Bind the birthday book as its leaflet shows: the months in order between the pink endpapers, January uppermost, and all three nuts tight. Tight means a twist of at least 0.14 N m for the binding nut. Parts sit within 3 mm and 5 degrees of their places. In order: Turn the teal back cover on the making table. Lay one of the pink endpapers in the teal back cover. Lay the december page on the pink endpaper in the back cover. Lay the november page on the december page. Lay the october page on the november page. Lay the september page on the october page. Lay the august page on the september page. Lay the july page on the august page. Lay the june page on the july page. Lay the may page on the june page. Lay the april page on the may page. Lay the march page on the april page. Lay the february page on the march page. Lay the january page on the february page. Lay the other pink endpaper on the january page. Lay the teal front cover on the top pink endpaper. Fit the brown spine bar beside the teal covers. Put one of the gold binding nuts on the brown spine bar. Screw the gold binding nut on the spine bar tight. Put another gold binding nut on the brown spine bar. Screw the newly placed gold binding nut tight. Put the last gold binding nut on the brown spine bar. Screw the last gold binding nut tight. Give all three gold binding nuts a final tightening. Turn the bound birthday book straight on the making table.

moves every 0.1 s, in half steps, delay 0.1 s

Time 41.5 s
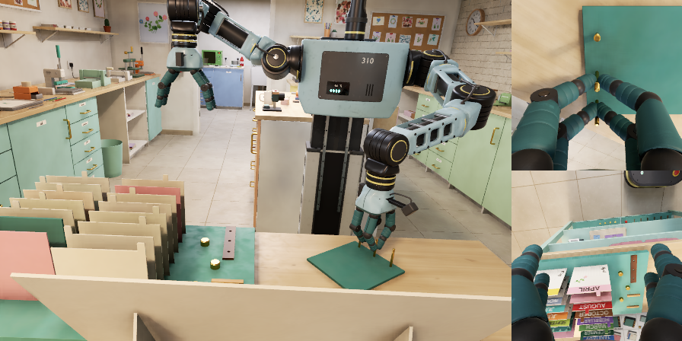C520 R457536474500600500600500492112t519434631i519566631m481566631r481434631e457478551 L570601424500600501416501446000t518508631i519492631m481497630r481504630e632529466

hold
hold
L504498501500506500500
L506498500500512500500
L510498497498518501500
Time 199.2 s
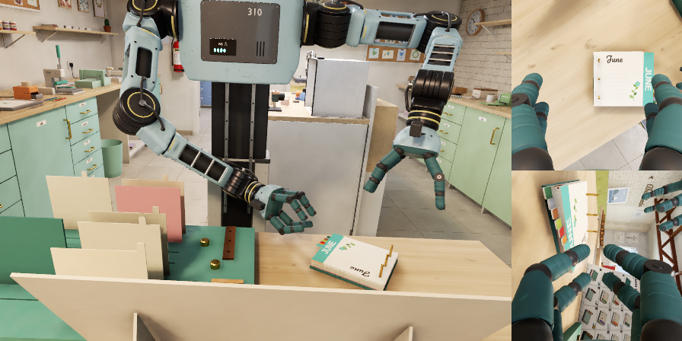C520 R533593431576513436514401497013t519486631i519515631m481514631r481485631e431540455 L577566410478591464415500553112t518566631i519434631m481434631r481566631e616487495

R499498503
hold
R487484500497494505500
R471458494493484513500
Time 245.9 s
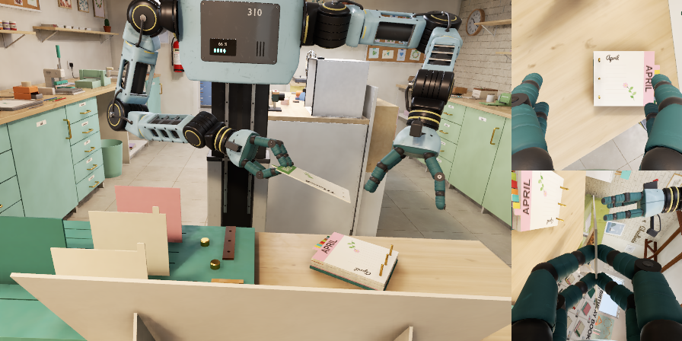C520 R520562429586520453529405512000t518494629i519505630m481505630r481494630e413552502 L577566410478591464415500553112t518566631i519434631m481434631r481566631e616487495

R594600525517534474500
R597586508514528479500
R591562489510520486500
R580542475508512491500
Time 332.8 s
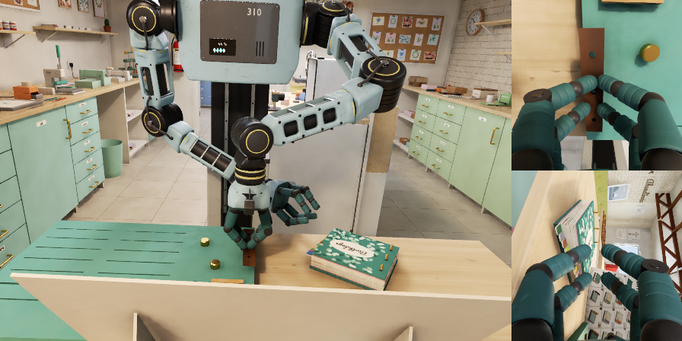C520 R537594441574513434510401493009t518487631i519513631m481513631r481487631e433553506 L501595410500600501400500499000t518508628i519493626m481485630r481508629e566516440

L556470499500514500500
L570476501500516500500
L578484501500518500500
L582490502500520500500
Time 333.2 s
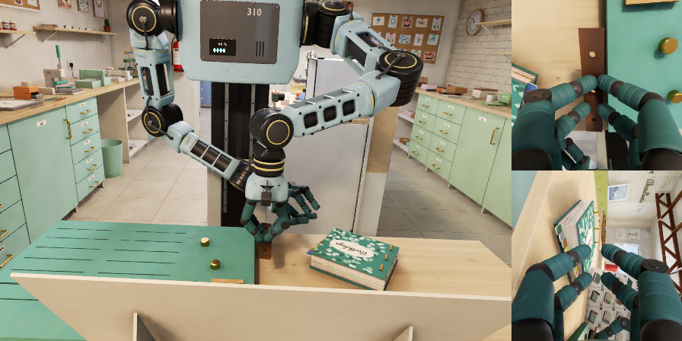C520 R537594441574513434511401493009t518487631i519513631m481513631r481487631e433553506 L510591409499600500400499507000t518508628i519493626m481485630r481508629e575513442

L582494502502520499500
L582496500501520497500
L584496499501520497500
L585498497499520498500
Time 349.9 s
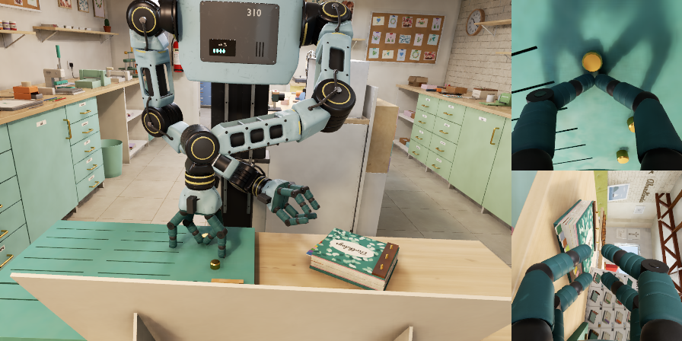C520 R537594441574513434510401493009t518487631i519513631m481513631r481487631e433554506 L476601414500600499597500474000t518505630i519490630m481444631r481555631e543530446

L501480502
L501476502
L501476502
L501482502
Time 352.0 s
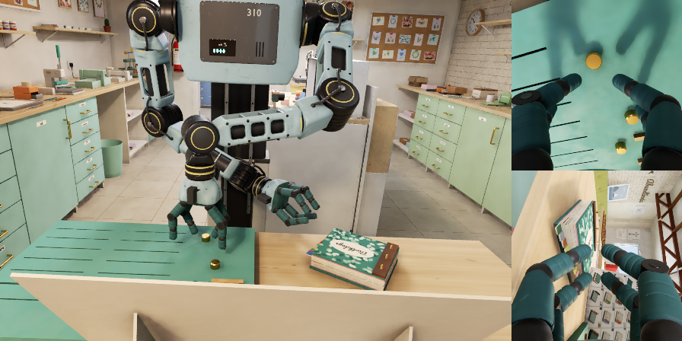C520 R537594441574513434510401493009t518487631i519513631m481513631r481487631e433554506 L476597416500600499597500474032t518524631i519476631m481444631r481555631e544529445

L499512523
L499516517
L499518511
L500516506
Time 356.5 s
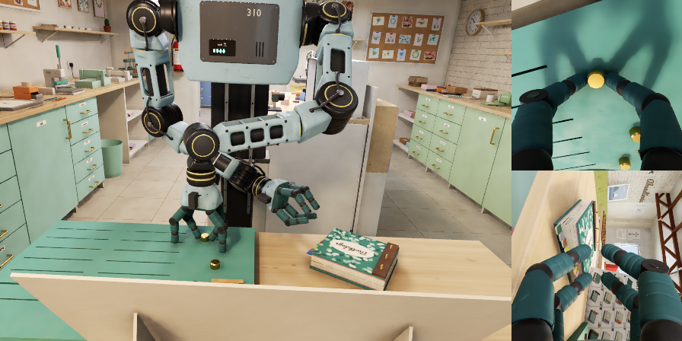C520 R537594441574513434510401493009t518487631i519513631m481513631r481487631e433554506 L475602419500600499597500474017t519516631i519483632m481444631r481555631e545531447

Lt499498498i500505498
Lt498497498
hold
Lt498496500
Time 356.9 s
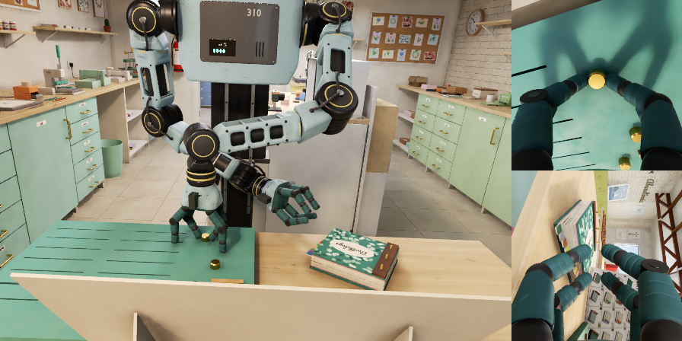C520 R537594441574513434510401493009t518487631i519513631m481513631r481487631e433554506 L475602419500600499597500474016t518516630i519483631m481444631r481555631e545531447

L501496502
L501492502
L501488502
L501484502
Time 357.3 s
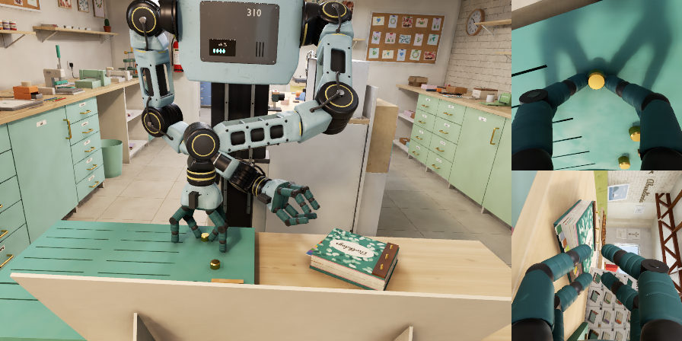C520 R537594441574513434510401493009t518487631i519513631m481513631r481487631e433554506 L476601419500600499597500474016t516515631i519483631m481444631r481555631e545531447

L498480501
L498476501
L498474501
L501474502
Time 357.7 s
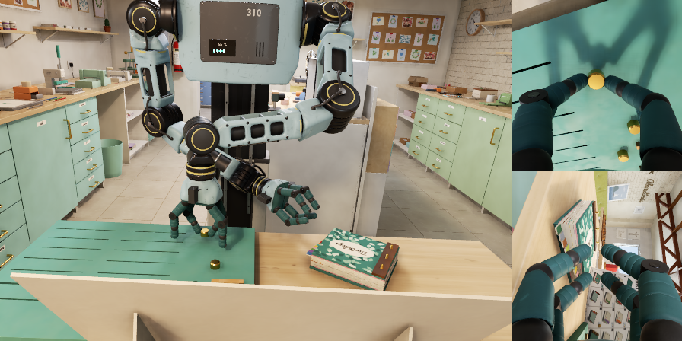C520 R537594441574513434510401493009t518487631i519513631m481513631r481487631e433554506 L475598419500600499597500474016t516515631i519483631m481444631r481555631e545530447

L501480502
L501488502
hold
hold
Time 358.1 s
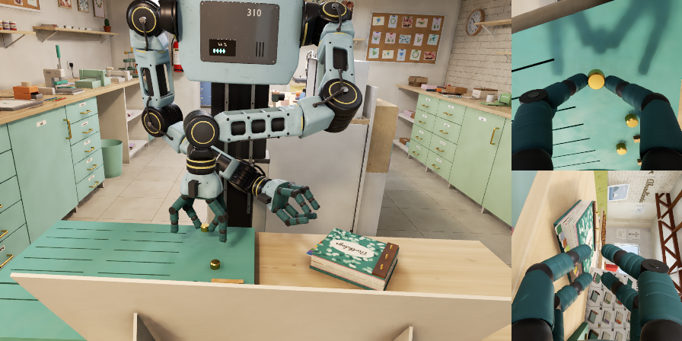C520 R537594441574513434510401493009t518487631i519513631m481513631r481487631e433554506 L476595419500600499597500474016t516515631i519483631m481444631r481555631e546530446

hold
L507492502
L517486501
L532476496
L546470494
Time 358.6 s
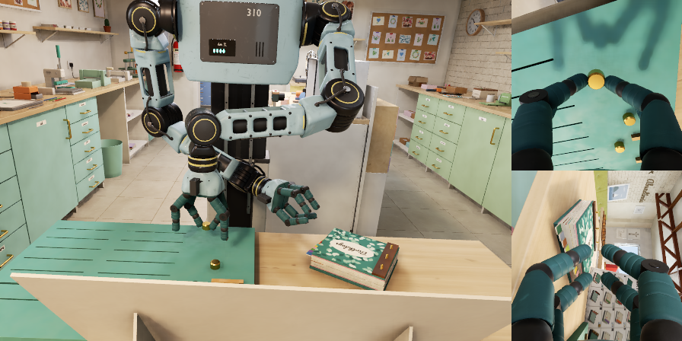C520 R537594441574513434510401493009t518487631i519513631m481513631r481487631e433554506 L477594419500600499597500474016t516515631i519483631m481444631r481555631e547529446

L562468491500502500500
L578470488500504500500
L592478486500506500500
L601486481502506499500
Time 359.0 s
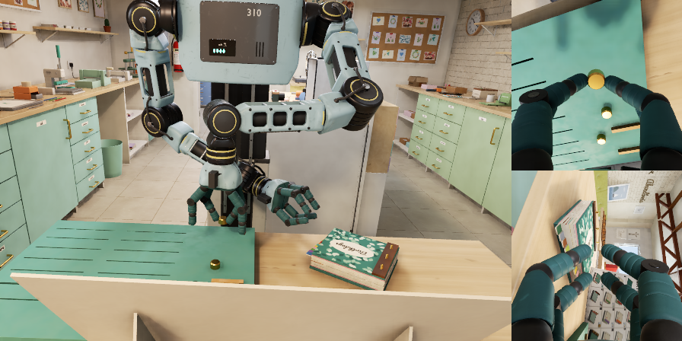C520 R537594441574513434510401493009t518487631i519513631m481513631r481487631e433554506 L486589418500600499596500473016t516515631i519483631m481444631r481555631e557528445

L605494480501508497500
L605496480501508497500
L603498481499510498500
L603498481500512500500
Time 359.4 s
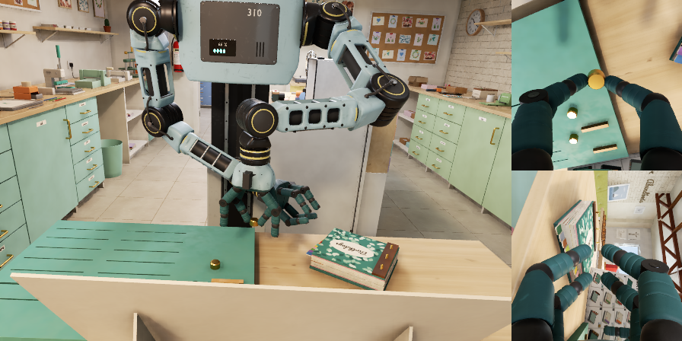C520 R537594441574513434511401493009t518487631i519513631m481513631r481487631e433554506 L505587414500600499595500468016t516515631i519483631m481444631r481555631e571525447

L603498482500512500500
L605496482500512500500
L605496482499512498500
L604496478501512497500
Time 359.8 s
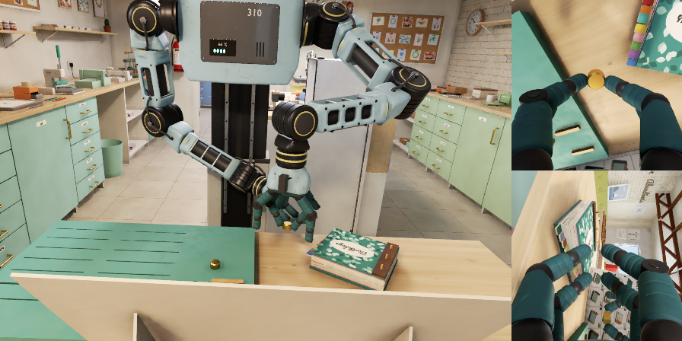C520 R537594441574513434511401493009t518487631i519513631m481513631r481487631e433554506 L522587411499600499592500462016t516515631i519483631m481444631r481556631e584521452

L604496478501512497500e555464527
L604496476500512500500
L604496478499512498500
L604498478499510498500
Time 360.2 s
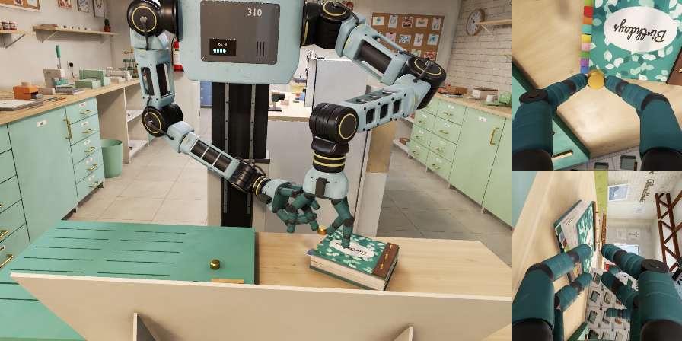C520 R537594441574513434511401493009t518487631i519513631m481513631r481487631e433553506 L538587407500600499590500456016t516515631i519483631m481444631r481556631e593516457

L603500481499510498500
L599504482499508498500
L589508485500506500500
L580512488499506498500
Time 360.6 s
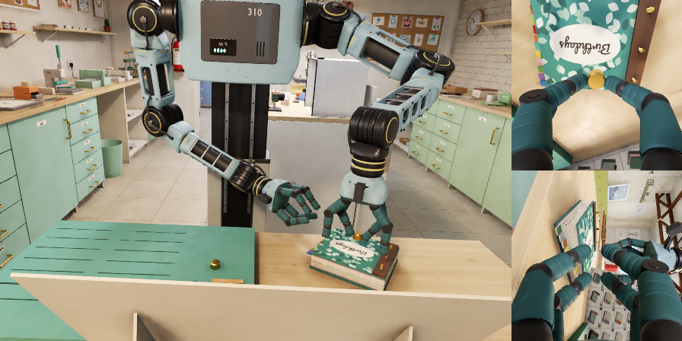C520 R537594441574513434511401493009t518487631i519513631m481513631r481487631e433553506 L555587404500600499587500451016t516515631i519483631m481444631r481556631e600512462

L565516492
L551518497
L535518499
L523514501500500500500
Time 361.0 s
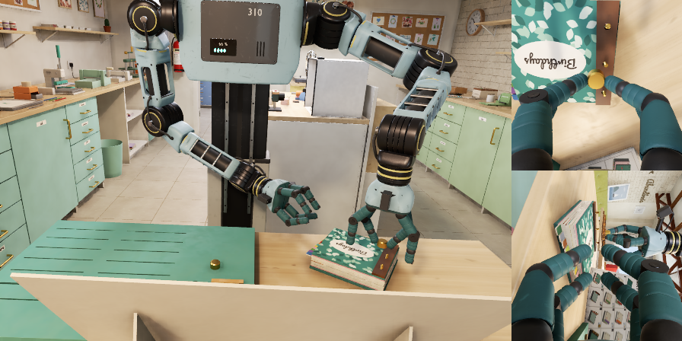C520 R537594441574513434511401493009t518487631i519513631m481513631r481487631e433553506 L568590402500600499586499449016t516515631i519483631m481444631r481556631e602510465

L513508500
hold
hold
hold
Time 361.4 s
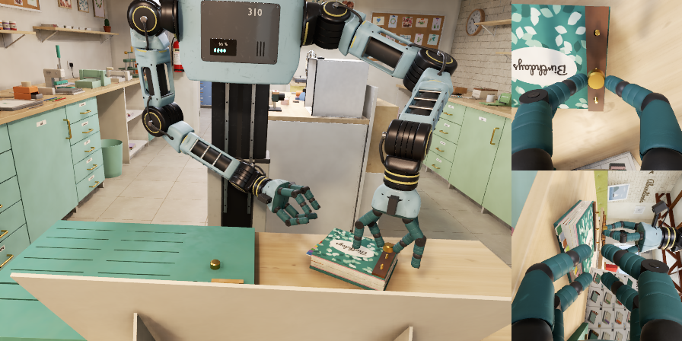C520 R537594441574513434511401493009t518487631i519513631m481513631r481487631e433553506 L571592402500600499586500449016t516515631i519483631m481444631r481556631e603511466

L499500503
L499502504
L500504506
L500506506
L499506504
L499506503
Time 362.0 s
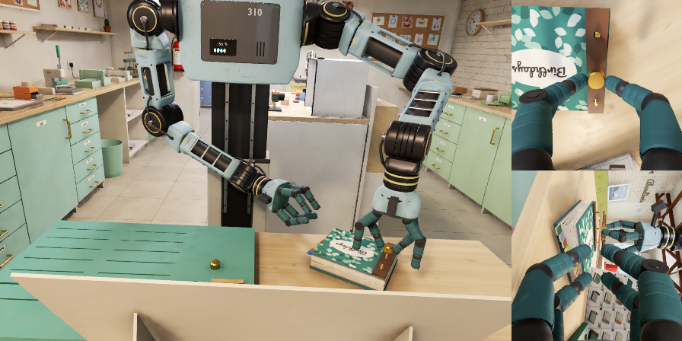C520 R537594441574513434511401493009t518487631i519513631m481513631r481487631e433553506 L571593402500600499586500449016t516515631i519483631m481444631r481556631e603511466

L499504503
hold
hold
hold
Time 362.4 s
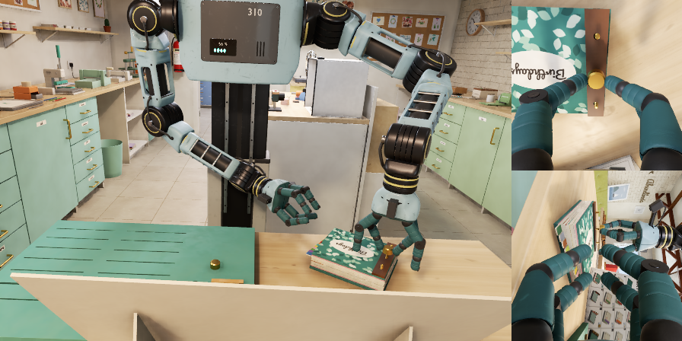C520 R537594441574513434511401493009t518487631i519513631m481513631r481487631e433553506 L571594402500600499586500449016t516515631i519483631m481444631r481556631e603511466

hold
L498498501
hold
L496500499
hold
hold
L499498503
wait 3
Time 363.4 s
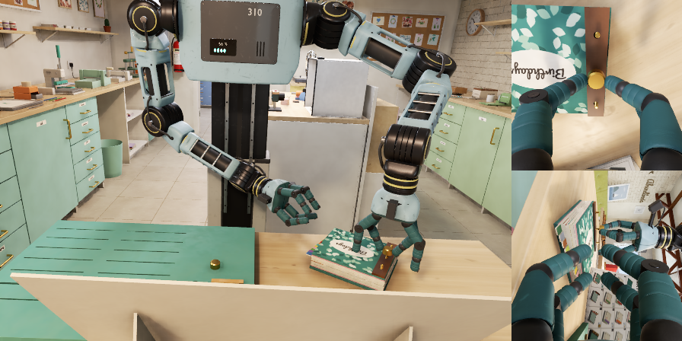C520 R537594441574513434511401493009t518487631i519513631m481513631r481487631e433553506 L571594402500600499586500449016t516515631i519483631m481444631r481556631e603511466

L499500503
hold
L501502502
hold
L498502501
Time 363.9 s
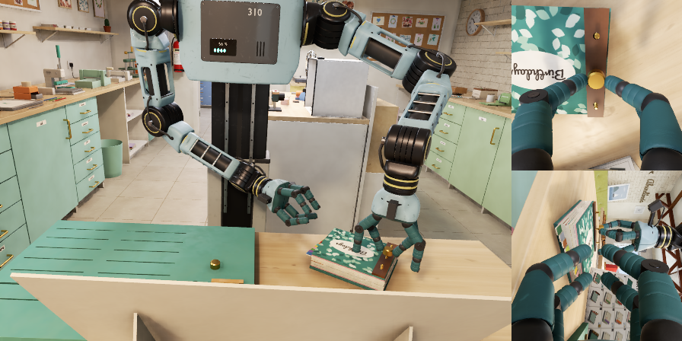C520 R537594441574513434511401493009t518487631i519513631m481513631r481487631e433553506 L571594402500600499586500449016t516515631i519483631m481444631r481556631e603511466

hold
hold
hold
hold
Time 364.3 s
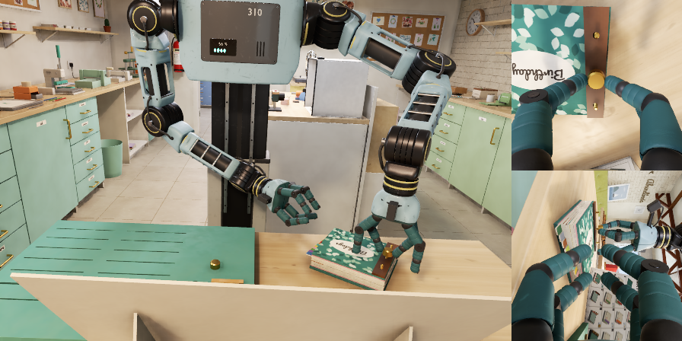C520 R537594441574513434511401493009t518487631i519513631m481513631r481487631e433553506 L571595402500600499586500449016t516515631i519483631m481444631r481556631e602512466

hold
hold
L498500501
hold
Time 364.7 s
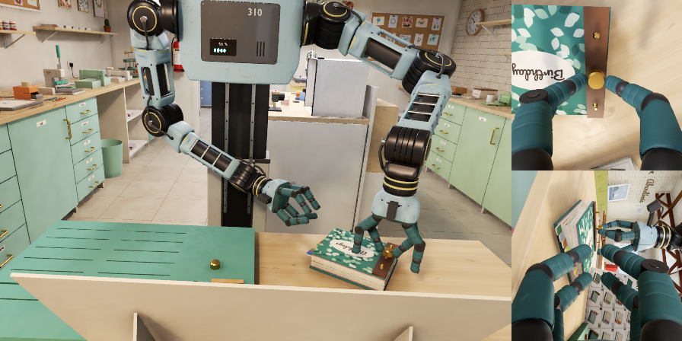C520 R537594441574513434511401493009t518487631i519513631m481513631r481487631e433553506 L571595402500600499586500449016t516515631i519483631m481444631r481556631e602512466

L496502501
hold
hold
hold
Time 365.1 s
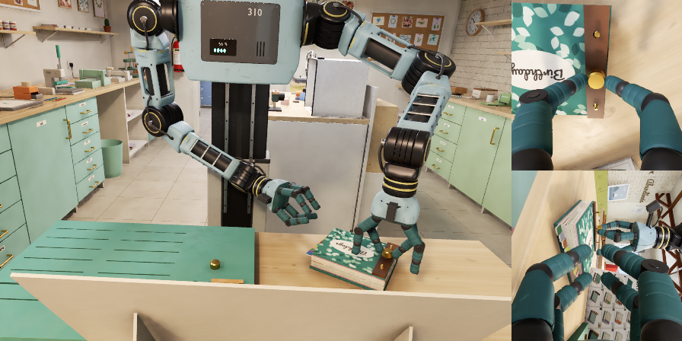C520 R537594441574513434511401493009t518487631i519513631m481513631r481487631e433553506 L571595402500600499586500449016t516515631i519483631m481444631r481556631e602512466

L497498503500510500500
L495498504500522500500
L494498506500538500500
L494498506500550500500
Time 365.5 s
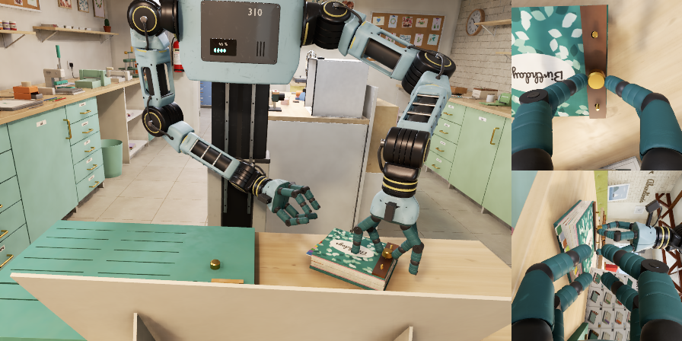C520 R537594441574513434511401493009t518487631i519513631m481513631r481487631e433553506 L570595402500600499582500443016t516515631i519483631m481444631r481556631e602512466

L492498507500564500500
L490498509500574500500
L491498511500580500500
L493498513500582500500
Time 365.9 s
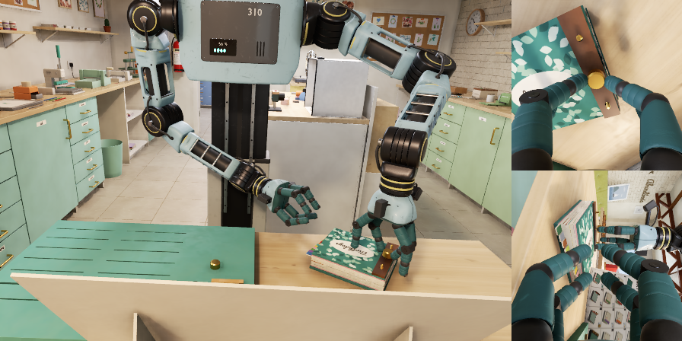C520 R537594441574513434511401493009t518487631i519513631m481513631r481487631e433553506 L569595403500600500556500417016t516515631i519483631m481444631r481556631e602511466

L494498514500584500500
L496500514500584500500
L497500516500584500500
L498500515500582500500
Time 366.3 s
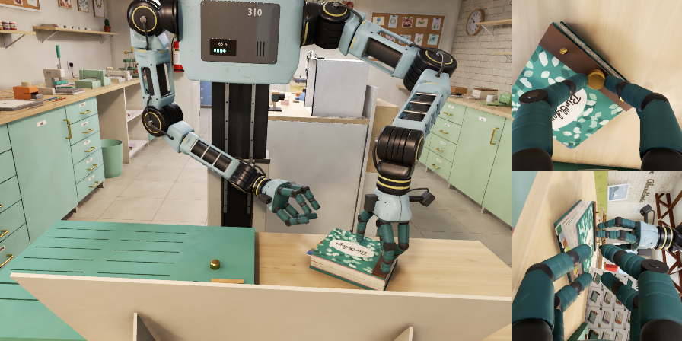C520 R537594441574513434511401493009t518487631i519513631m481513631r481487631e433553506 L569595405499600500517500401016t516515631i519483631m481444631r481556631e603511466

L498498515500582500500e507486502
L498498513500584500500
L500498513500584500500
L504498511500584500500
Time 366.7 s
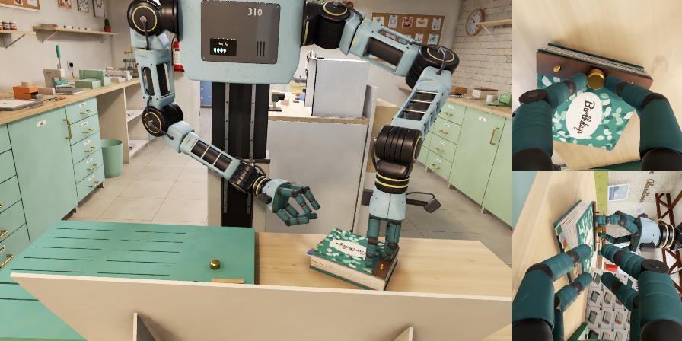C520 R537594441574513434511401493009t518487631i519513631m481513631r481487631e433553506 L568596407499600500464500407016t516515631i519483631m481444631r481556631e604509467

L505498511500584500500
L507498510500584500500
L507498508500584500500
L509498508500584500500
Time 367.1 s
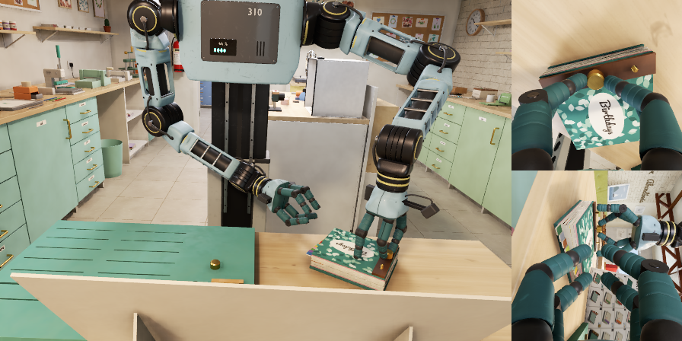C520 R537594441574513434511401493009t518487631i519513631m481513631r481487631e433553505 L570596409499600501425500434016t516515631i519482631m481444631r481556631e605508468

L508498506500584500500
L510498505500584500500
L510498505500584500500
L509498503500584500500
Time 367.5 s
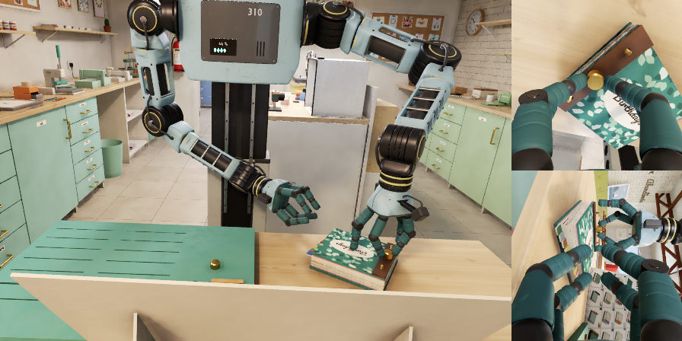C520 R537594441574513434511401493009t518487631i519513631m481513631r481487631e433553505 L571596410500600501404500471016t516515631i519482631m481444631r481556631e606506469

L509498503500584500500
L511498501500584500500
L511498501500584500500
L510498499500584500500
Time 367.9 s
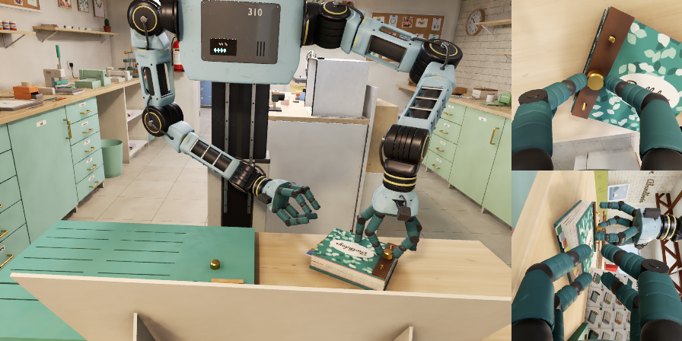C520 R537594441574513434511401493009t518487631i519513631m481513631r481487631e433553505 L573596410500600501403500525016t516515631i519482631m481444631r481556631e606506469

L508498498500584500500
L508498498500584500500
L507498496500584500500
L506498494500584500500e498492492
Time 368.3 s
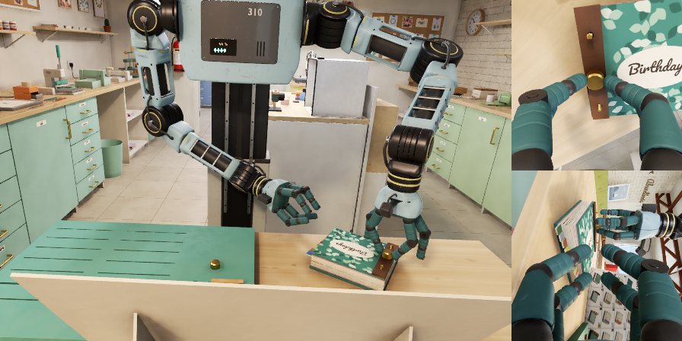C520 R537594441574513434511401493009t518487631i519513631m481513631r481487631e433553505 L575596410500600501426500567016t516514631i519482631m481444631r481556631e607505469

L504498492500584500500
L503498491500584500500
L503500489500584500500
R498498501 L501500489500582500500
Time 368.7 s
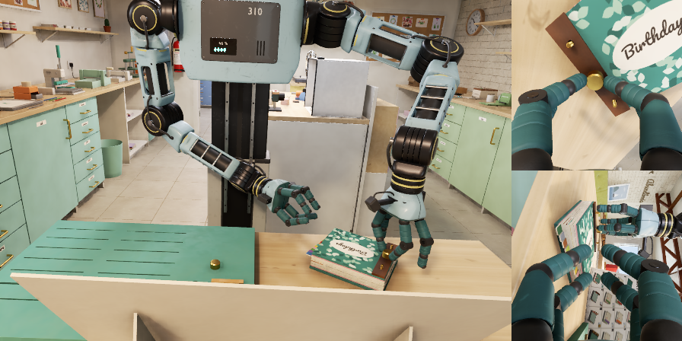C520 R537594441574513434511401493009t518487631i519513631m481513631r481487631e433553505 L576596408501600501465499594016t516514631i519482631m481444631r481556631e606504468

L499500490500576500500
L500498492500566500500
L500498494500554500500
L501498496500542500500
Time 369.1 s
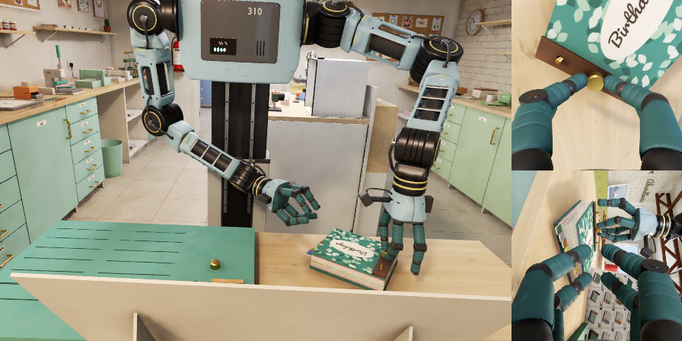C520 R537594441574513434511401493009t518487631i519513631m481513631r481487631e433553505 L577596406501600501507499600016t516515631i519483631m481444631r481556631e605504466

L499498498498526501500
hold
hold
hold
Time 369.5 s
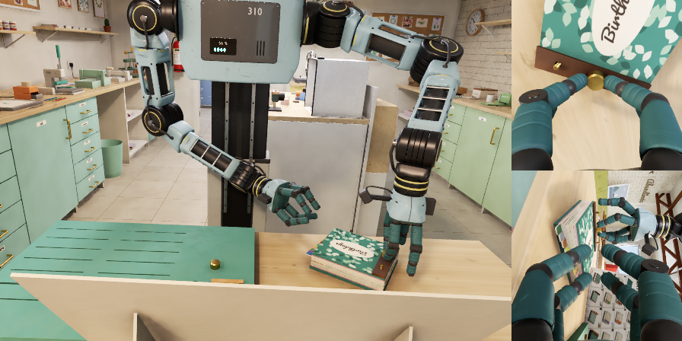C520 R537594441574513434511401493009t518487631i519513631m481513631r481487631e433553505 L577596405500600500522500598016t516515631i519483631m481444631r481556631e605504466

L498498501
hold
Lt500503499i500498500
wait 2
Lt500504500i500498500
Lt501506501i500497500
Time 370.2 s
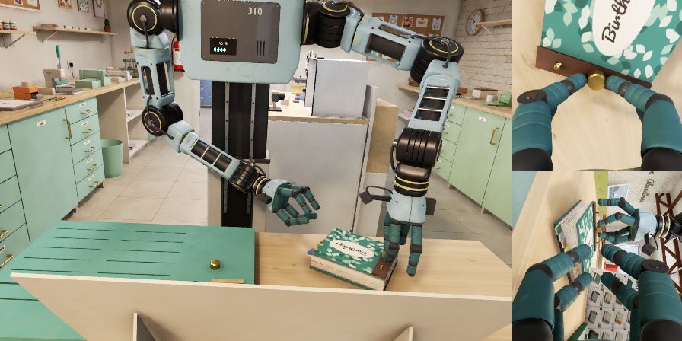C520 R537594441574513434511401493009t518487631i519513631m481513631r481487631e433553505 L577596405500600500522500598020t517518630i519481631m481444631r481556631e605504466

hold
Lt502502500i500498500
Lt501500500
Li500499500
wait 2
L499498504500484500500
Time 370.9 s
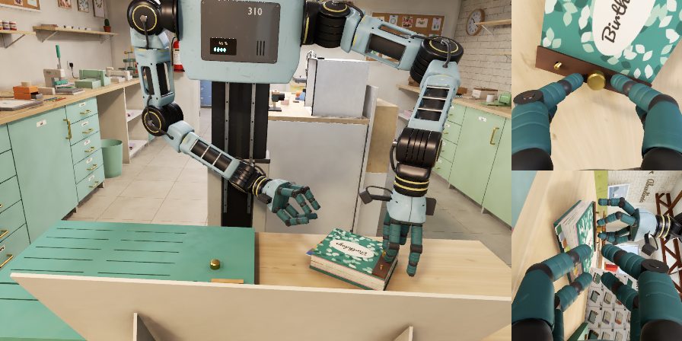C520 R537594441574513434511401493009t518487631i519513631m481513631r481487631e433553505 L577596405500600500522500598028t518522631i519478631m481444631r481556631e605504466

L499498509500464500500
L498496513500438500500
L497496516500418500500
L495496518502396499500
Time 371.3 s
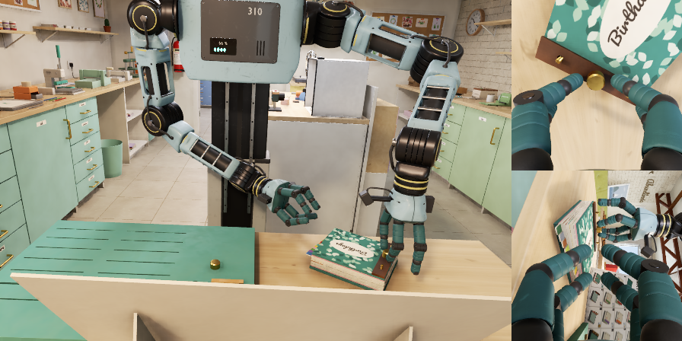C520 R537594441574513434511401493009t518487631i519513631m481513631r481487631e433553505 L577596406500600500500500600029t518522631i519478631m481444631r481556631e606504467

L493496519502380499500
L489496518500368500500
L486496517499364498500e506498506
L483496514499362498500
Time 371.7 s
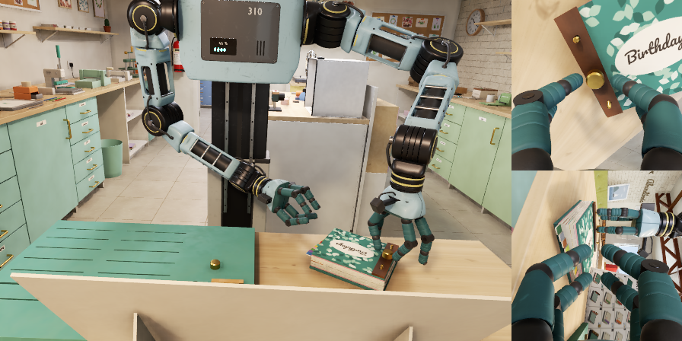C520 R537594441574513434511401493009t518487631i519513631m481513631r481487631e433553505 L576595409500600501445499583029t518522631i519478631m481444631r481556631e607505469

L481496512500360500500
L477498507500360500500
L476498505500360500500
L477500499500362500500
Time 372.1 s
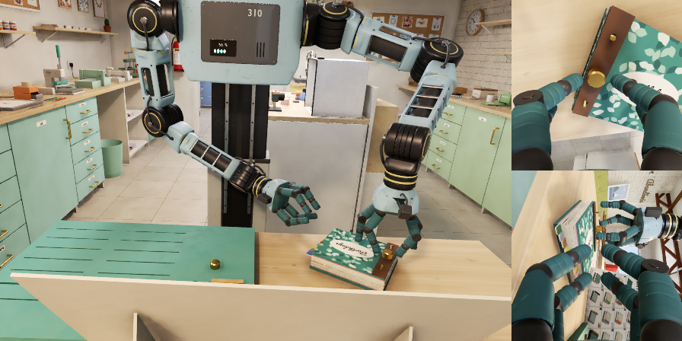C520 R537594441574513434511401493009t518487631i519513631m481513631r481487631e433554506 L573595410500600501400500508029t518522631i519478631m481444631r481556631e607505469

L478500496500362500500
L481500491500362500500
L482498489500362500500
L485498486500362500500
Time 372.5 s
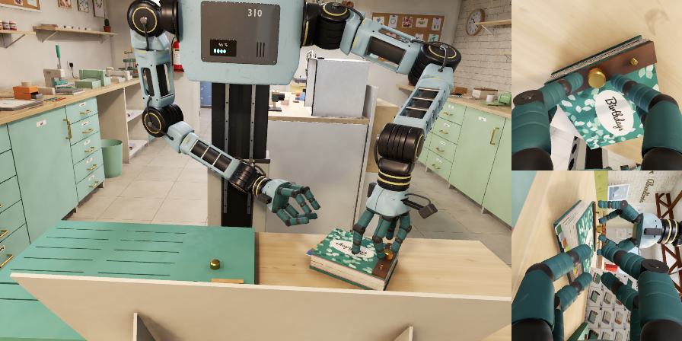C520 R537594441574513434511401493009t518487631i519513631m481513631r481487631e433554506 L570595409499600501424500435029t518522631i519478631m481444631r481556631e606507469

L488496483499360498500e490508488
L492498482499360498500
L496498480500362500500
L500500481500362500500
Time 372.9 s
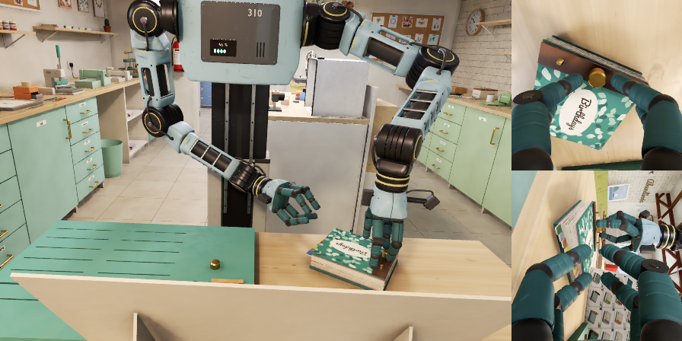C520 R537594441574513434511401493009t518487631i519513631m481513631r481487631e433554506 L568595406499600500484500401029t518522631i519478631m481444631r481556631e604509467

L505500482500362500500
L509498482499362498500
L512498486499362498500
L516500491500362500500
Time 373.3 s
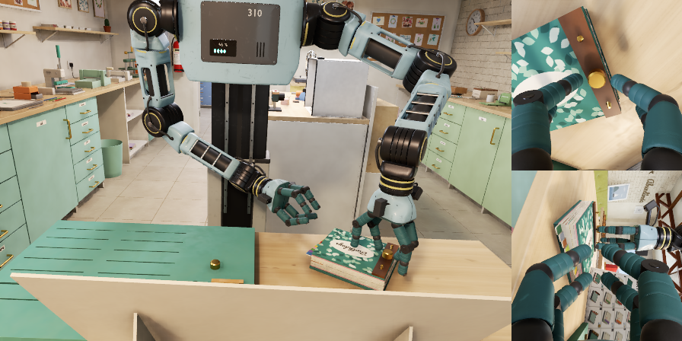C520 R537594441574513434511401493009t518487631i519513631m481513631r481487631e433554506 L570595403500600500567500425029t518522631i519478631m481444631r481556631e603511466

L519500494500360500500
L522500497498360501500e502500506
L521500500499364498500
L518498503499376498500
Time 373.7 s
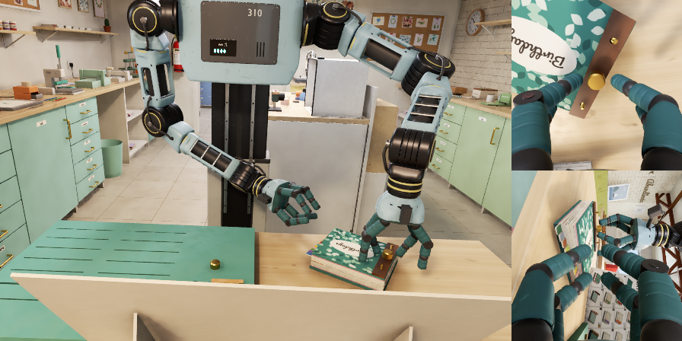C520 R537594441574513434511401493009t518487631i519513631m481513631r481487631e433554506 L573595402500600499600500496029t518522631i519478631m481444631r481556631e602513466

L514500506500390500500
L513500507500410500500
L508500506500430500500
L504498505500456500500
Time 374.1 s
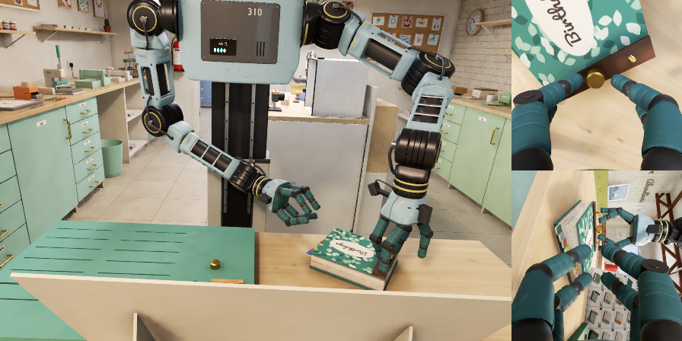C520 R537594441574513434511401493009t518487631i519513631m481513631r481487631e433553505 L576596402501600500584500554029t518522631i519478631m481444631r481556631e603513468

L501498504
hold
hold
hold
